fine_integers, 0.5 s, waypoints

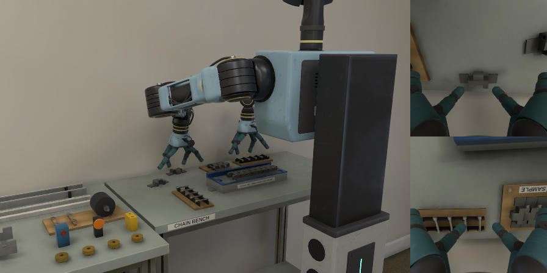R 530 -160 67, 0 0 -100, 3 100 0, 112, tips 19 -92 115, 19 92 115, -19 32 132, -19 -30 131. L 579 133 41, 12 0 -99, -4 100 0, 112, tips 19 92 115, 19 -91 115, -19 -33 131, -19 32 131. Base. Camera -739 828 483, 83 -51 -22, -52 -85 1
53011,-15960,6670,-488,-31378,-67,11170,1859,-9209,11523,1857,9184,11503,-1857,3183,13160,-1857,-3004,13096,57890,13284,4115,-566,30208,-40,11170,1857,9230,11473,1857,-9126,11530,-1857,-3262,13107,-1857,3219,13148,0,0,0

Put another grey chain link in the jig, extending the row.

52946,-15982,6697,-645,-31365,-50,11170,1859,-9218,11465,1857,9176,11548,-1857,3210,13161,-1857,-3011,13090,57795,13179,2341,-564,30208,-30,11170,1857,9204,11465,1857,-9145,11493,-1857,-3301,13111,-1857,3258,13152,34,11,0
